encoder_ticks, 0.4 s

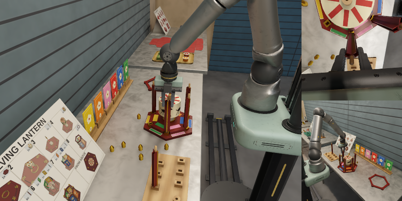R joints -50 23 -40 126 24 39 81, 422 105 1001, 0 0 -100, -100 -4 0, 26. Torso joints 595. Base. Camera 322 930 1514, 18 -84 -52, -98 -21 0
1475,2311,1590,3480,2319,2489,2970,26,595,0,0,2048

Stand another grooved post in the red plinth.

1483,2322,1599,3482,2330,2478,2960,0,595,0,0,2048
